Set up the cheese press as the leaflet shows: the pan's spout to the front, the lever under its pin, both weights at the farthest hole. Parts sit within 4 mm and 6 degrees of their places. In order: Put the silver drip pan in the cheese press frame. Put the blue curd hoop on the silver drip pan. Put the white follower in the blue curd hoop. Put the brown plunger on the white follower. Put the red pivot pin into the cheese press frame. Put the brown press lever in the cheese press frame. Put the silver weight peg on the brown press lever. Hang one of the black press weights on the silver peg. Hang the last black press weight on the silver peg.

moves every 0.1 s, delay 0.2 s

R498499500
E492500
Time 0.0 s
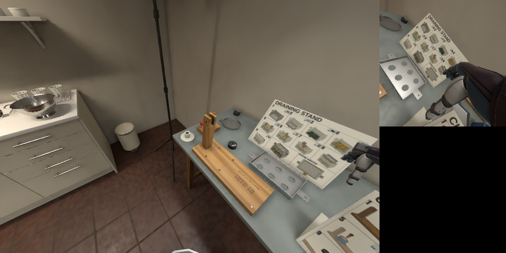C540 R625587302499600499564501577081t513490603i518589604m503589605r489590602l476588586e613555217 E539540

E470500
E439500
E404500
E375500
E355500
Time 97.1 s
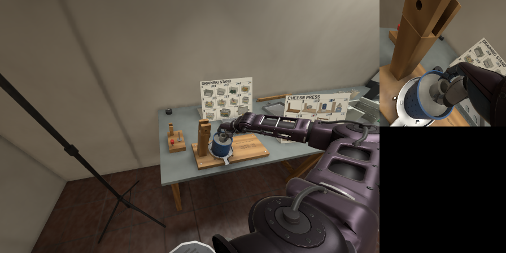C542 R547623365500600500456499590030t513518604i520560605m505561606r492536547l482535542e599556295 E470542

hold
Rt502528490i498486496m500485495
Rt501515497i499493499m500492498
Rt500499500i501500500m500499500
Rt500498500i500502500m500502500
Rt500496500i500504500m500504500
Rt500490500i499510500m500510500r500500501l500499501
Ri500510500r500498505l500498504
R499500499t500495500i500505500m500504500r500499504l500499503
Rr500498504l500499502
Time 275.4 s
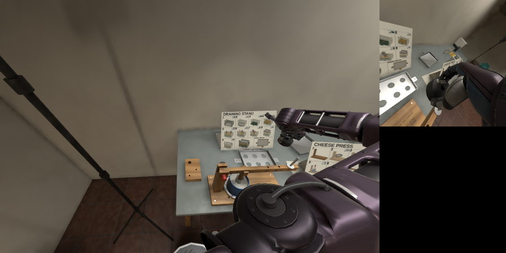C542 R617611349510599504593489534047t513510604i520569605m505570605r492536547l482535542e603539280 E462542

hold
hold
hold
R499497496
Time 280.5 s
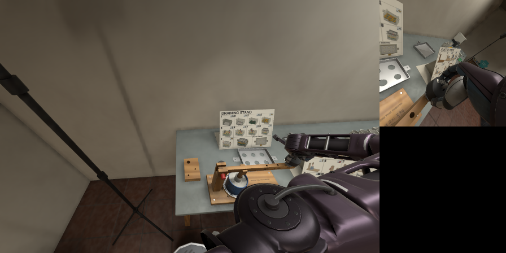C542 R626630334510599502593489534047t513510604i520569605m505570605r492536547l482535542e604542275 E462542

R498504500
R498503500t503534491i498483498
R498503499
R498503499
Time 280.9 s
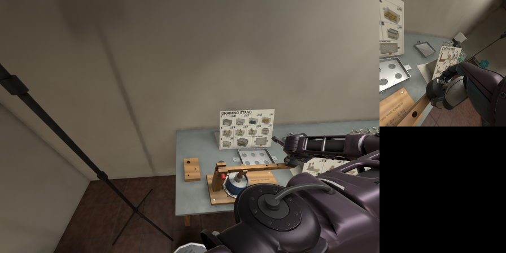C542 R626632334511599502593489534047t513510604i520569605m505570605r492536547l482535542e604543277 E462542

R497503500
R498501500
R498501500
hold
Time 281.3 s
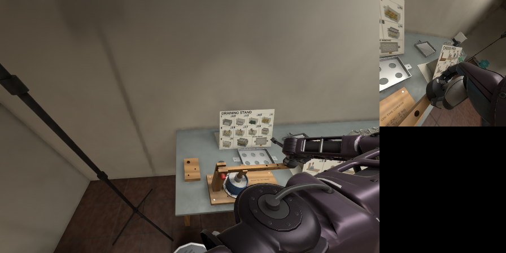C542 R626634334511599502593489534047t513510604i520569606m505570605r492536547l482535542e604544278 E462542

R498501499
R498498500
hold
hold
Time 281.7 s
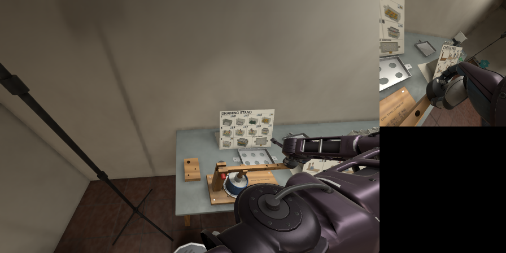C542 R626634334510599502593490534047t513510604i520569606m505571605r492536547l482535542e604544278 E462542

hold
R498498499
hold
R499500499t502524495i499488498m500488497
Rt501507500i500496500m500496500
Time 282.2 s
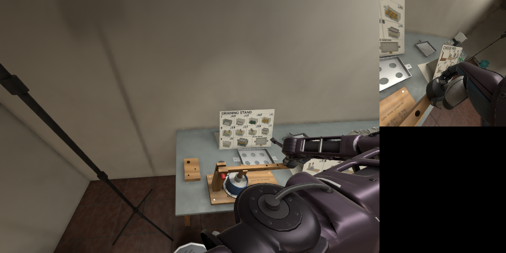C542 R626634334510599502593489534047t513510604i520569606m505571605r492536547l482535542e604543278 E462542

R498501500t500499500i500501500m500501500
Rt500497500i500504500m500504500
Rt500495500i499505500m500505500
Rt500484499i499515500m500515500r500498502l500499501
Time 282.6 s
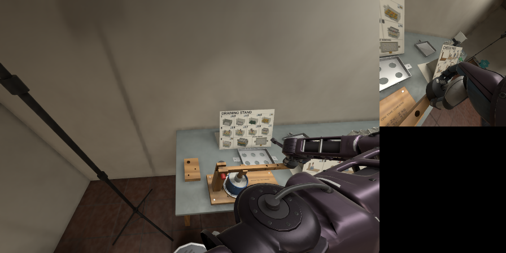C542 R626634334510599502593489534052t513508604i521571606m505573606r492536547l482535542e604544279 E462542

R498498500t500488500i499511500m500511500r500498505l500498504
R499496500t500494499i500504499m500503499r500499504l501497504
R499492500t500501500i500499499r500500503l500499505
R498488499r500500502l500500503
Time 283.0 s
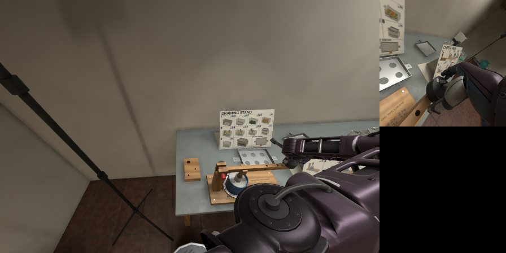C542 R626634334511599502593489534077t513495604i520584606m505585606r492534550l482534545e604544278 E462542

R498483500i500504498l500500502
R498479499r500500502l500500501
R498475500l500500501
R498474500r500500502
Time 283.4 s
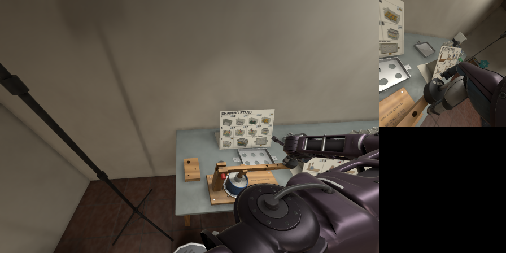C542 R626628334511599502593489534072t513496604i519580607m505582605r492534553l482533549e604541276 E462542

R498474500
R499477500e501492489
R499481500
R498487500
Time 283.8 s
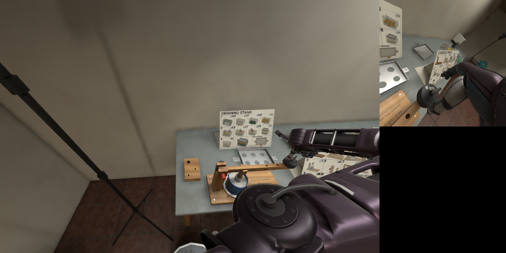C542 R626620334511599502593489534072t513497604i519580607m505582605r492534555l482533549e604536271 E462542

R499491499
R498495500
hold
hold
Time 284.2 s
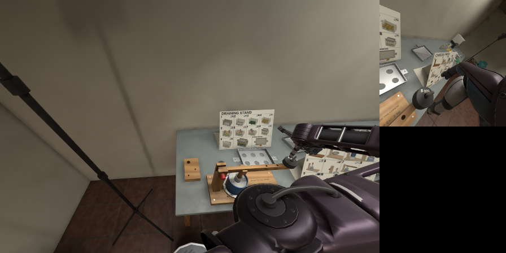C542 R626616334511599502593489534072t513497604i519580607m505582605r492534555l482533549e604535269 E462542

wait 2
B500500501
B500497509
B501492522
B502485538
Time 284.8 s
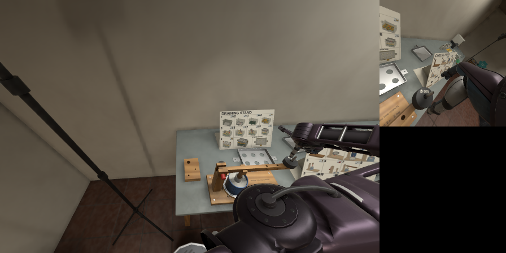C542 R626615334511599502593489534072t513497604i519580607m505582605r492534555l482533549e604535270 E462542

B502480551
B503476562
B503473571
B504471577
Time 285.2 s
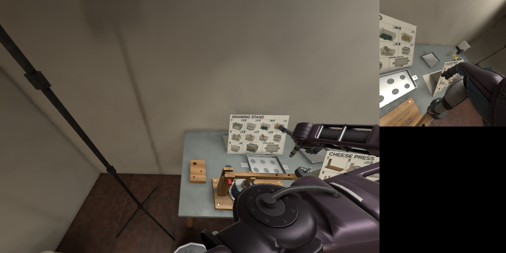C542 R626616334510599502593490534072t513497604i519580607m505582605r492534555l482533549e604535266 E462542

B504472577
B505472576
B504473571
B503476562
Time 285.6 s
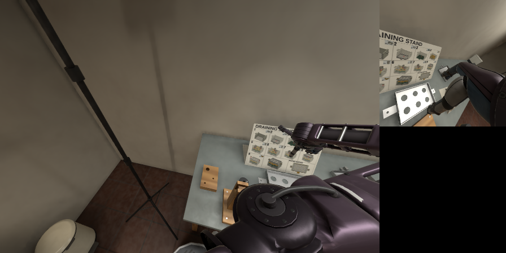C542 R626615334511599502593489534072t513497604i519580607m505582605r492534555l482533549e604535266 E462542

B502481552
B502486538
B501492522
hold
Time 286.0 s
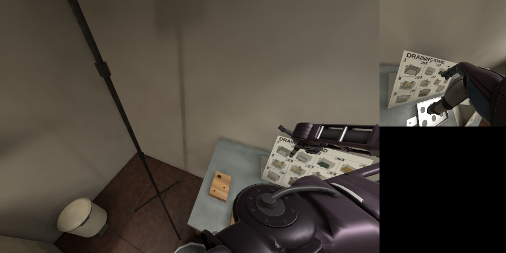C542 R625616333511599502593489534072t513497604i519580607m505582605r492534555l482533549e604535267 E462542

hold
hold
hold
hold
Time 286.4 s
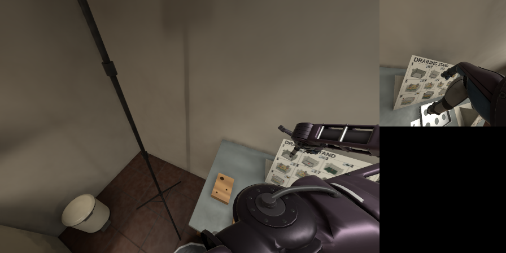C542 R626615334511599502593489534072t513497604i519580607m505582605r492534555l482533549e604535270 E462542

hold
hold
hold
hold
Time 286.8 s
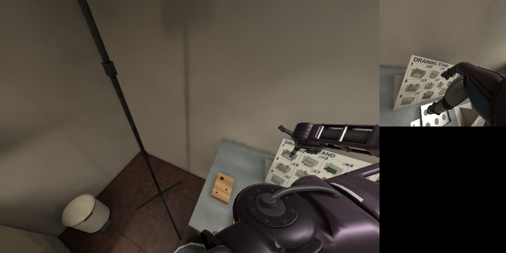C542 R626616334511599502593489534072t513497604i519580607m505582605r492534555l482533549e604535269 E462542

hold
hold
R497501499500502500500
R496503498500504500500
R493505496500508501500
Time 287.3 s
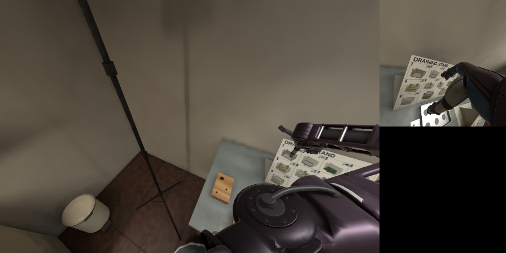C542 R626615334511599502593489534072t513497604i519580607m505582605r492534555l482533549e604535269 E462542

R490508494501512501500
R487510492501516502500e498504514
R485511491501517502500e496501518
R485512491500518502500e494499521
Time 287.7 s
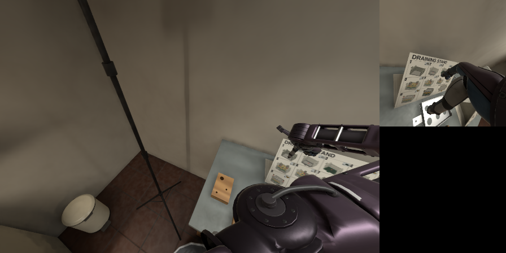C542 R624618332510600502597490523072t513497604i519580607m505582605r492534555l482533549e604536272 E462542

R485513490500519502500e494500522
R486513489500520502500e493501522
R487513489501519502500e493501520
R487513488500519502500e493502520
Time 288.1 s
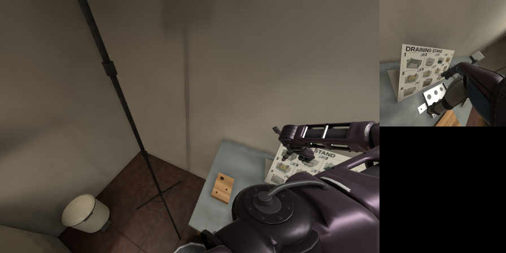C542 R618624327507600501600494496072t513497604i519580607m505582605r492534555l482533549e602536280 E462542

R486513489500519502500e494503518
R486513489500519502500e493503518
R486513490501519502500e493504517
R486512490501519502500
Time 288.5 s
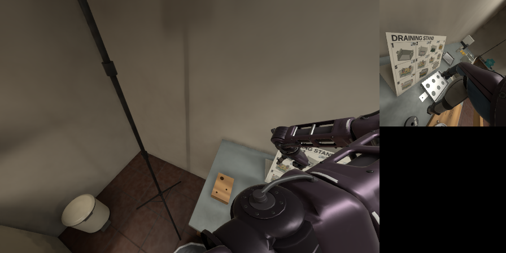C542 R613629323504600500596496471072t513497604i519580607m505582605r492534555l482533549e599536286 E462542

R486512489501519502500e494504515
R486514488500519502500
R487515488500518502500e493505515
R488519489501515502500
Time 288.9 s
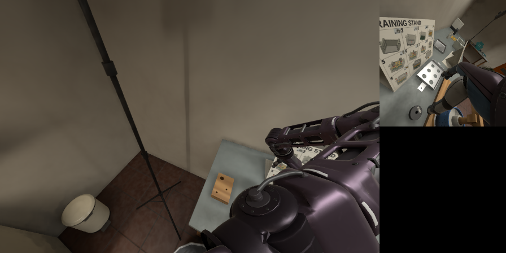C542 R608634318502600500585499448072t513497604i519580607m505582605r492534555l482533549e597538292 E462542

R490525489501512501500
R492533491500508501500
R494540492500505501500
R495546493
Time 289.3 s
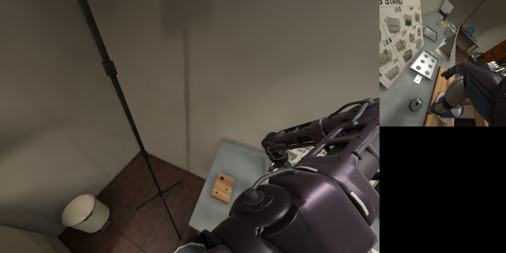C542 R604643314500600501575501434072t513497604i519580607m505582605r492534555l482533549e595543297 E462542

R496550493500501500500
R496551493
R497549494
R497544495
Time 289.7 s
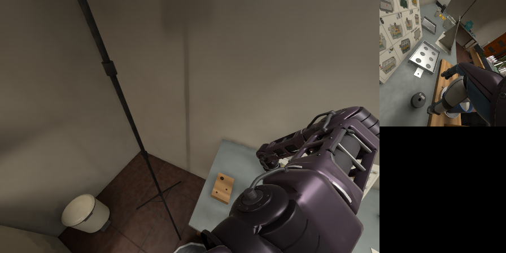C542 R603659312499600501574501432072t513497604i519580607m505582605r492534555l482533549e592556303 E462542

R497538496
R498527496
R498518497
R499508498
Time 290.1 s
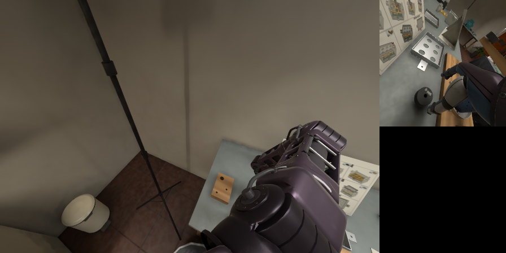C542 R602675310499600501574501432072t513497604i519580607m505582605r492534555l482533549e587569307 E462542

hold
hold
hold
hold
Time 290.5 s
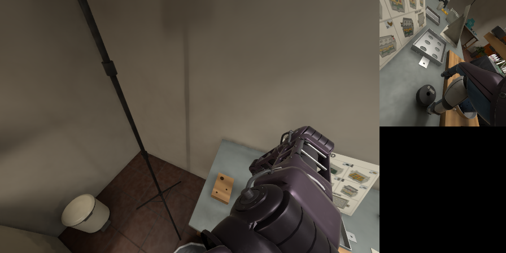C542 R602679310499600501574501433072t513497604i519580607m505582605r492534555l482533549e586571307 E462542

hold
R499500500
hold
R499500500
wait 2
R499502499
R500506499
R499513498
R499519497
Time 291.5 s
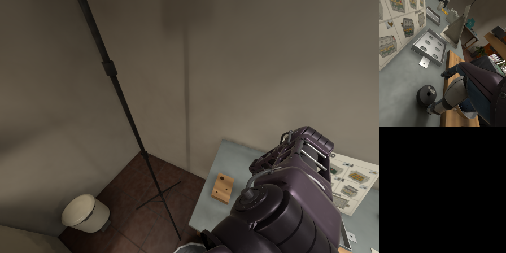C542 R602679310499600501574501433072t513497604i519580607m505582605r492534555l482533549e586572307 E462542

R499524496
R500525496
R499524497
R499521498
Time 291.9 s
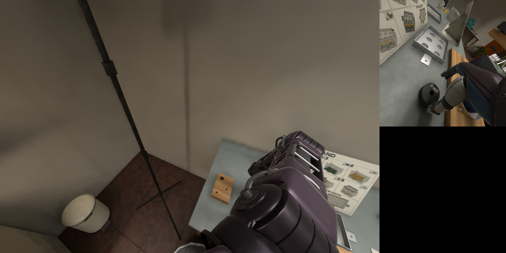C542 R603687309499600501574501432072t513497604i519580607m505582605r492534555l482533549e583580307 E462542

R499518499
R499516499
R499511499
R499507500
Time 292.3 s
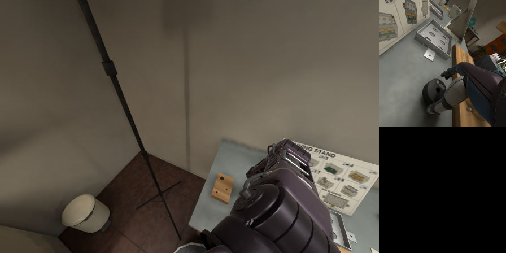C542 R603695309499600501574501432072t513497604i519580607m505582605r492534555l482533549e579588306 E462542

hold
hold
hold
Rt500507500i501501498m500493500
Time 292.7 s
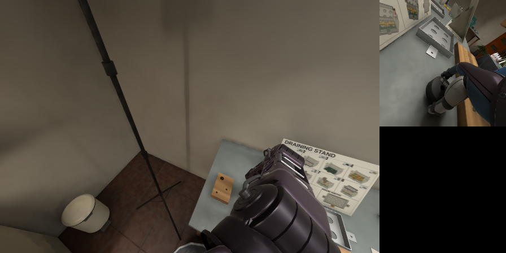C542 R603698309499600501574501432072t513497604i519580607m505582605r492534555l482533549e578590306 E462542

Rt500513500i501495498m500487500
Rt500512500m500488500
Rt500512500i500491499m500488500
Rt500499500i500487500m500501500
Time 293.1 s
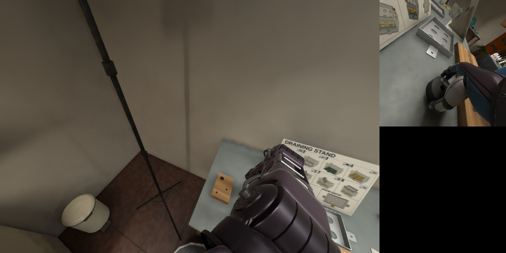C542 R603698309499600501574501433055t513506604i520576605m505571605r492534555l482533549e578590306 E462542

Rt500501500i500494501m500499500
Rt500514499i499497500m500494499r500500499
Rt501528495i499493499m500487497r500500498l501500498
Rt503536492i499487498m500484496r500500497
Rt503534492
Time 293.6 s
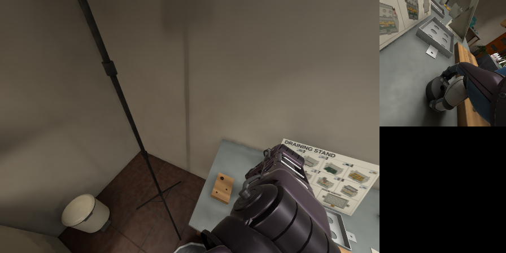C542 R603698309499600501574501433050t512508604i520569605m505570605r492534554l482533549e578590306 E462542

Rt503535491i498483498m500481495r500500498l500500498
Rr500500498
Rr500500498l500500498
hold
Rr500500498l500501498
hold
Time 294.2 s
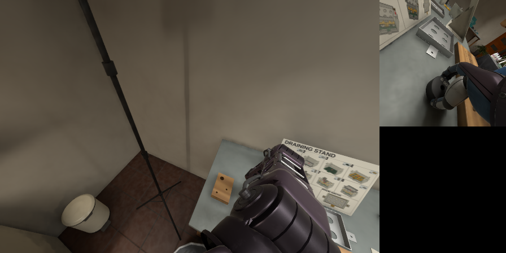C542 R603698309499600501574501433048t513509605i520569605m505569605r492534549l482534544e578590306 E462542

R499498499
R499496499r499501499l500501499
R499491499
R499484499
R499476499
R498468499r500501499
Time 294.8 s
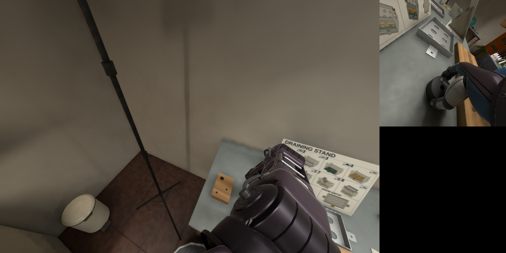C542 R603696308499600501574501433048t513509605i520569606m505569605r491534548l482535544e579587306 E462542

R499462500
R500458500
R500456501
R499455500
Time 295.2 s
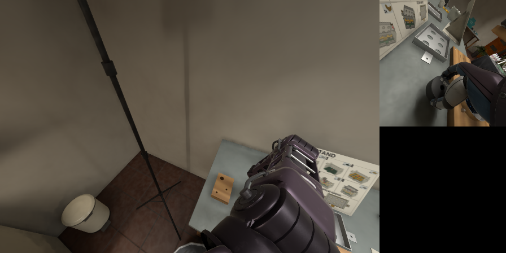C542 R603683309499600501574501433048t513509605i520569606m505569605r491535548l482535543e585575307 E462542

R499455501
R500454501
R500455501
R499454500
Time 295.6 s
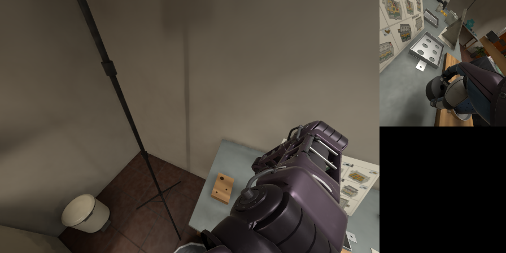C542 R603666309499600501574501433048t513509605i520569606m505569605r491535547l482535543e590559304 E462542

R498454499e511466483
R497452499
R496453499
R494454499
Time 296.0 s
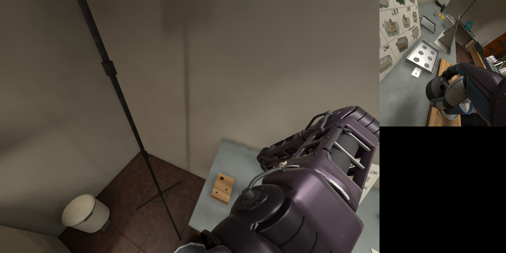C542 R603650309499600501574501433048t513509605i520569606m505569605r491535547l482535543e595546298 E462542

R491455499
R488456499e498468487
R486456499e492465492
R486455499e487462495
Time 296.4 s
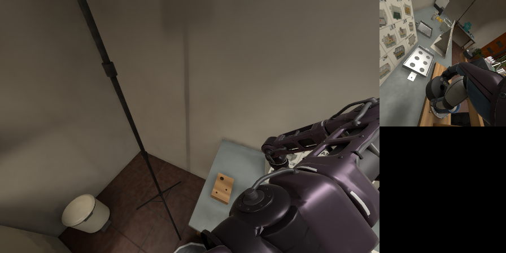C542 R600633309499600501574501433048t513509605i520569606m505569605r491535547l482535543e596534291 E462542

R486457499e484461495
R488461498e481463498
R490470498e481470500
R492478499e485478500
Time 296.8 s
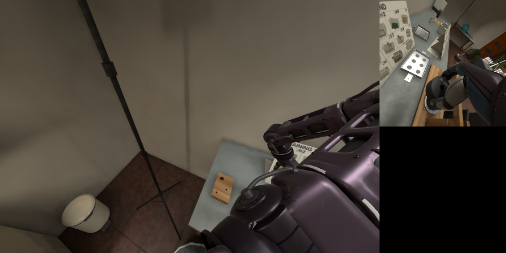C542 R596619309499600501574501433048t513509605i520569606m505569605r491535547l482535543e591519289 E462542

R495488500500500501500
hold
R499497499
hold
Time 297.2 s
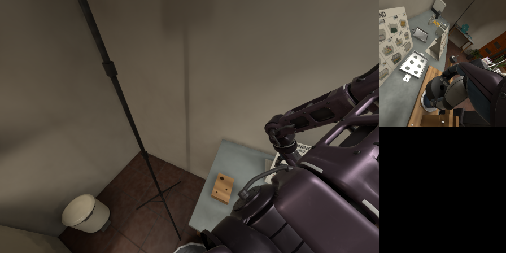C542 R594612309499600501574502433048t513509605i520569606m505569605r491535547l482535543e587513289 E462542

R498498499
hold
hold
hold
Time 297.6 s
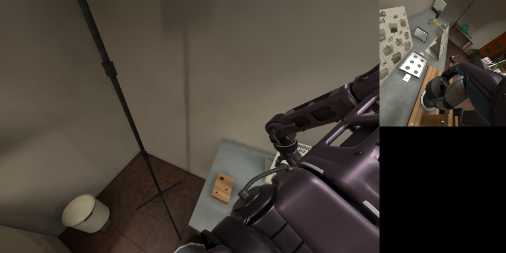C542 R594612309499600501574502433048t513509605i520569606m505569605r491535547l482535543e587513289 E462542

R498499499
hold
hold
hold
Rt504535490r500501499l500500499 B500500499
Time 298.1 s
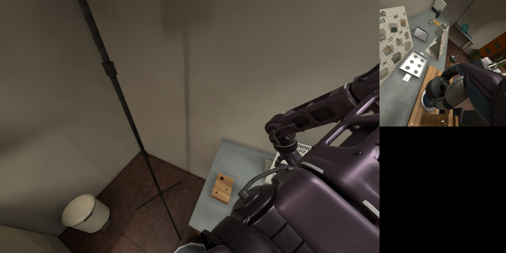C542 R594612308499600501574502433048t513509605i520569606m505569605r491535547l482535543e587513289 E462542

B500500492
B500500480
B500500465
B500500451
B500500438
